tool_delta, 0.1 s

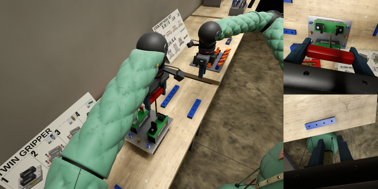R 247 518 649, 0 100 -1, 56 1 83, 28. L 5 434 417, 0 100 1, -64 0 -77, 83. Base. Camera 738, -7 70 72, 99 11 0

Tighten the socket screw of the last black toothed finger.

R501501501500500500500 L497460506500500481477 B500500500
